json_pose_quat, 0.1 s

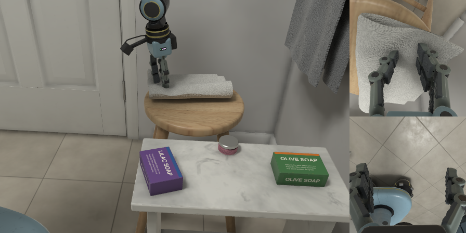R 628 -242 611, -1 0 -100, 0 -100 0, 104. L -15 685 484, 3 12 -99, -93 37 2, 30. Camera 645 97 955, -60 58 -56, 68 73 4
{"right": {"position": [0.628, -0.242, 0.611], "rotation": [0.001, -1.000, 0.000, 0.004], "gripper": 0.104}, "left": {"position": [-0.015, 0.685, 0.484], "rotation": [0.045, -0.562, 0.825, 0.040], "gripper": 0.030}}

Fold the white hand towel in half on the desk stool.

{"left": {"position": [-0.014, 0.685, 0.479], "rotation": [0.046, -0.562, 0.825, 0.041]}}
